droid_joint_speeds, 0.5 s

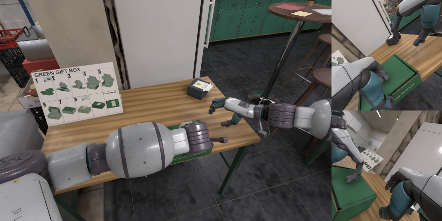R joints 56 70 -64 122 6 -22 62, 637 -201 932, 43 27 -86, 73 46 51, 57, tips 22 19 153, 30 96 155, 6 96 154. L joints 82 35 -93 123 22 -82 85, 570 -27 876, 5 -1 -100, -99 15 -5, 54, tips 21 -19 153, 30 -93 154, 6 -94 154. Torso joints 508. Base. Camera 159 185 1505, 71 -20 -68, -28 -96 -1

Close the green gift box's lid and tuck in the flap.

[0.00, 0.00, 0.00, 0.00, 0.00, 0.00, 0.00, 0.52, 0.000, 0.000, 0.000, 0.000, 0.000, 0.000, 0.000, 0.000, 0.000, 0.05, -0.02, 0.03, -0.16, 0.08, 0.12, -0.08, 0.50, 0.000, 0.000, 0.000, 0.000, -0.006, 0.000, -0.001, -0.005, 0.000, 0.000, 0.000, 0.000, 0.000]
